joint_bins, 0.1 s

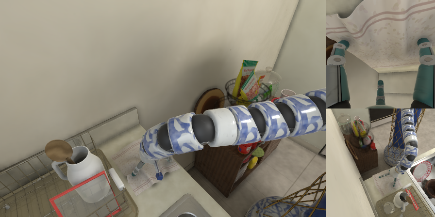R joints -61 23 23 5 -13 -30 20, 869 2 942, 21 -44 -87, 97 1 23, 142, tips 0 -84 146, 81 46 142, -72 41 147. Torso joints 669. Camera 733 441 1573, 12 -76 -64, -99 -12 -4

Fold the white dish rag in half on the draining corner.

128 128 128 128 128 128 128 250 128 128 128 126 127 129 128 128 128 128
